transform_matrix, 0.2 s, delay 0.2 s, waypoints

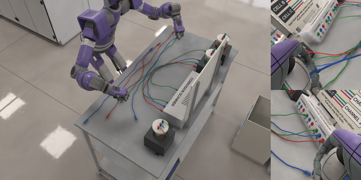R 470 -443 131, 18 4 -98, 76 63 17, 0, tips 17 42 106, 20 51 107, 7 43 69, -10 40 61. L 470 234 131, 16 -6 -99, -74 65 -16, 0, tips 18 -37 105, 19 -57 107, 6 -45 63, -10 -42 56. Base. Camera 1076 -1116 1331, -38 50 -78, 82 57 -3
right matrix: -0.629 0.755 0.183 0.470 0.773 0.634 0.039 -0.443 -0.087 0.166 -0.982 0.131; gripper: 0.000; thumb: 0.017 0.042 0.106; index: 0.020 0.051 0.107; middle: 0.007 0.043 0.069; ring: -0.010 0.040 0.061
left matrix: -0.654 -0.739 0.161 0.470 -0.754 0.654 -0.062 0.234 -0.059 -0.162 -0.985 0.131; gripper: 0.000; thumb: 0.018 -0.037 0.105; index: 0.019 -0.057 0.107; middle: 0.006 -0.045 0.063; ring: -0.010 -0.042 0.056
base: 0.000 0.000 0.000

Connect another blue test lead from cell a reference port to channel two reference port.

right matrix: -0.629 0.755 0.183 0.484 0.772 0.634 0.040 -0.446 -0.086 0.167 -0.982 0.122; thumb: 0.018 0.039 0.105; index: 0.019 0.056 0.106; middle: 0.007 0.043 0.070; ring: -0.010 0.040 0.064
left matrix: -0.654 -0.739 0.160 0.469 -0.754 0.654 -0.062 0.235 -0.059 -0.162 -0.985 0.131; thumb: 0.021 -0.056 0.093; index: 0.023 -0.038 0.094; ring: -0.010 -0.041 0.057
